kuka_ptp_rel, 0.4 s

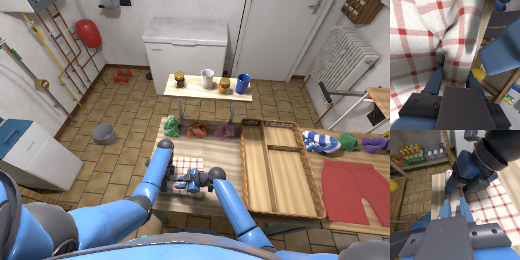R joints -29 -4 91 47 -65 -73, 364 114 101, 0 76 -64, 100 0 1, 24. L joints -4 12 67 3 -113 -86, 367 186 36, -57 0 -82, -82 0 57, 56. Torso joints 802. Base. Head 6 54. Camera 103 7 918, 58 6 -81, 10 -99 0

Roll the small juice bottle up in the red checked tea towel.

R: PTP_REL {A1 -0.31, A2 0.22, A3 -0.60, A4 0.13, A5 0.42, A6 0.00}
L: PTP_REL {A1 0.01, A2 0.02, A3 -0.05, A4 0.00, A5 0.02, A6 -0.01}
L: GRIP(49.6)
